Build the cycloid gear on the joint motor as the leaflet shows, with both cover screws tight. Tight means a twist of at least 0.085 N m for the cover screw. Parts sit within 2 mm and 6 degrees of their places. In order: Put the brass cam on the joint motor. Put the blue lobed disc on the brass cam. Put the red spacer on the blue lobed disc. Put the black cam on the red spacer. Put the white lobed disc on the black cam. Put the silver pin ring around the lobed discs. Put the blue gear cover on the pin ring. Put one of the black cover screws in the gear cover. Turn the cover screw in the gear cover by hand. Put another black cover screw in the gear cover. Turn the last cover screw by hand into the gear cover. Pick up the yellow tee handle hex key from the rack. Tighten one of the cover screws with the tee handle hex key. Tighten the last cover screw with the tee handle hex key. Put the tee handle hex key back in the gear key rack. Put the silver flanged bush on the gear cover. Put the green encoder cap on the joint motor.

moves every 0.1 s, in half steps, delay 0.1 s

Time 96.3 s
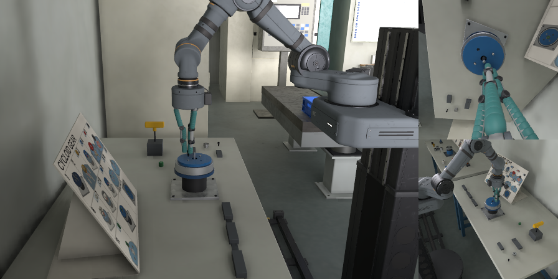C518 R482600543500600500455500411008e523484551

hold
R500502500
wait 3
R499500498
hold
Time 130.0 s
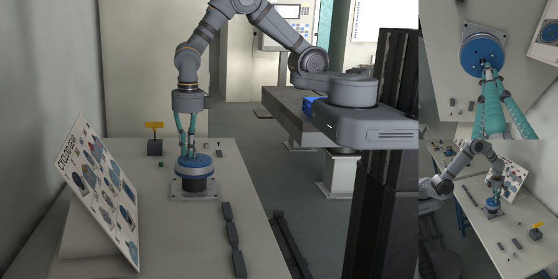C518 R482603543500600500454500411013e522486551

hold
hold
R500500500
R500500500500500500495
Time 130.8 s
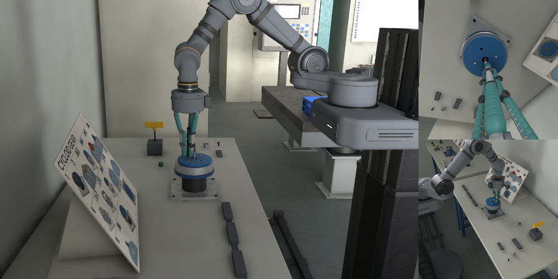C518 R482603543500600500471500404009e522486551

R499500498500524500497
R499500498500546500500
R499500498500568500500
R499500498500582500500
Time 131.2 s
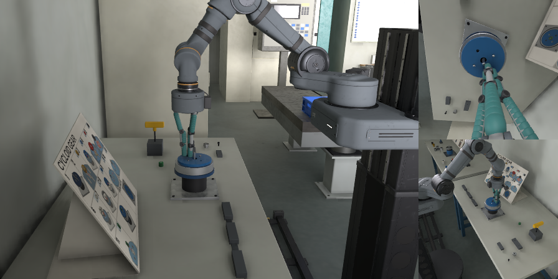C518 R482603543500600500449500414008e522486550

R500500500500586500500
R500500500500586500500
R500500500500588500500
R500500500500586500500
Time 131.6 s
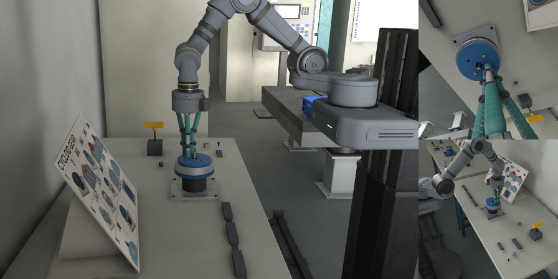C518 R482603543500600500408500461007e521485550

R500500500500574500500
R502500499500558500500
R502500499500534500500
hold
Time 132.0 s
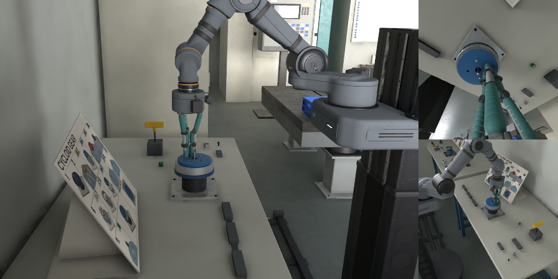C518 R482603543500600500400500510007e521485550

R502500499499502498500
hold
hold
R500500500500522500500
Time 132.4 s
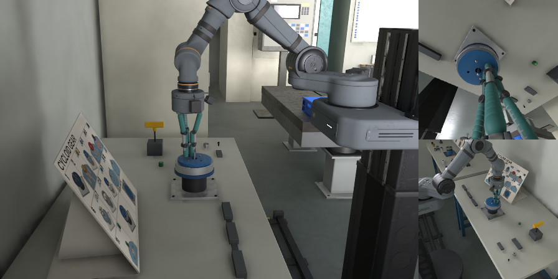C518 R482603543500600500401500512007e521485550

R500498500500546500500
R500498500500564500500
R500498500500572500500e503502503
R500498500500568500500
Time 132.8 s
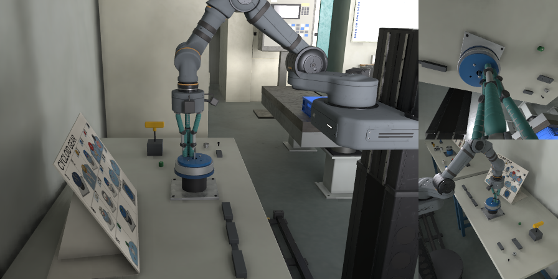C518 R482603543501600500412500547007e521485549

R500498500500556500500
R500498500500532500500
hold
hold
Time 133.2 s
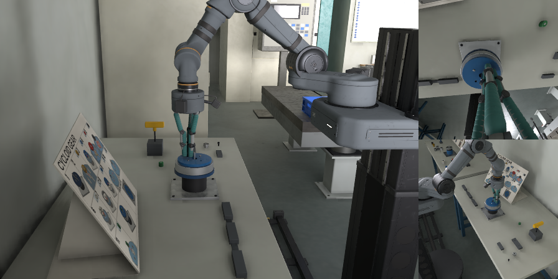C518 R482603543501600500432500573007e521485550

hold
hold
R500496500
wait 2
R500496500500522500500
R500496500500546500500
R500496500500564500500
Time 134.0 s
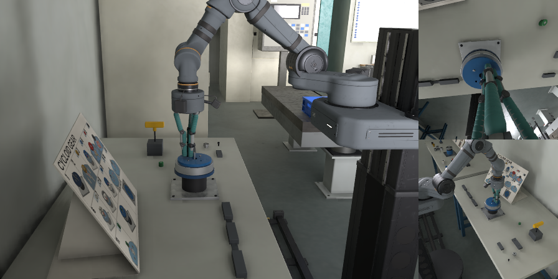C518 R482603543501600500436501577007e521485550

R501496497500574500500
R499496498500570500500
R499496498500556500500
R500496500501532502500
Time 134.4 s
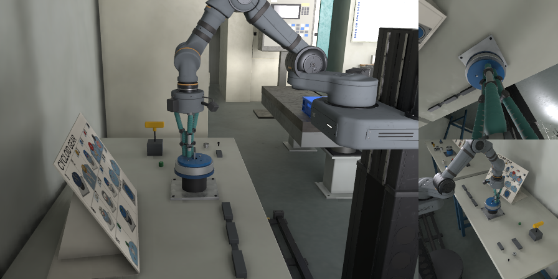C518 R482603543501600500481501598007e520484549

hold
hold
hold
R500496500500522500500
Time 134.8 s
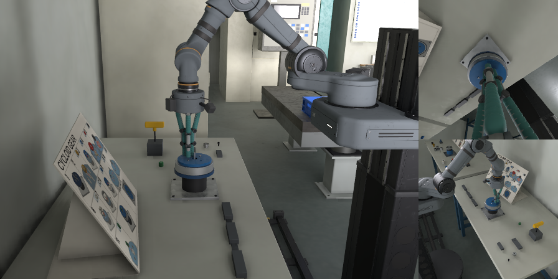C518 R482603543500600500495500600007e520484549

R500496500500546500500
R500496500500564500500
R500496500500572500500
R500496500500568500500
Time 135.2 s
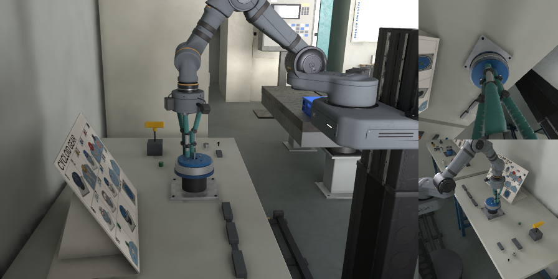C518 R482603543500600500524500597007e520484549

R500496500500556500500
R500496500500532500500
R500496500500512500500
hold
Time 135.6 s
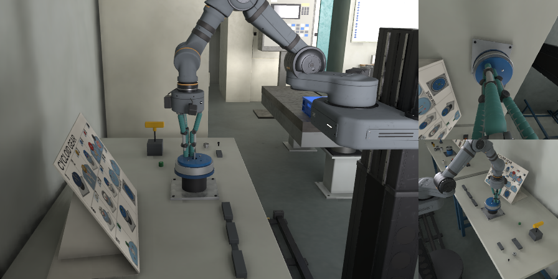C518 R482603543501600500559500581007e519484548

hold
hold
hold
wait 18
R500496500501504502500
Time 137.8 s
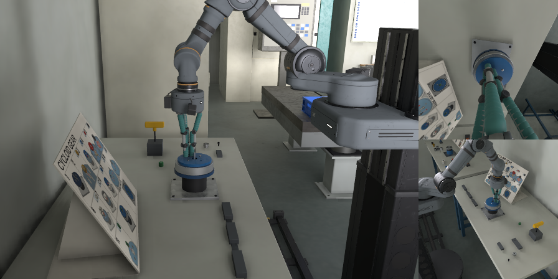C518 R482603543501600500560500580007e519484548

R500496500501524502500
R500496500500546500500
R500496500500558500500
R500496500500556500500
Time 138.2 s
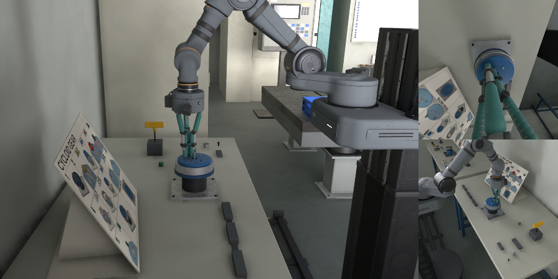C518 R482603543500600500573500569008e519483548

R500496500500534500500
hold
hold
hold
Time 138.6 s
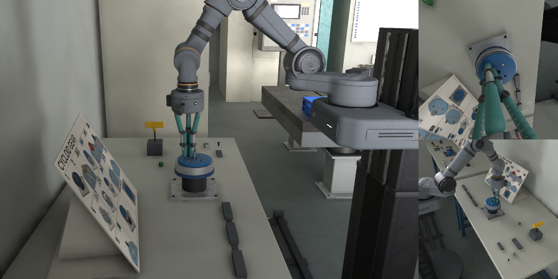C518 R482603543501600500588500548008e519483548

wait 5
R500496500498502501500
hold
hold
hold
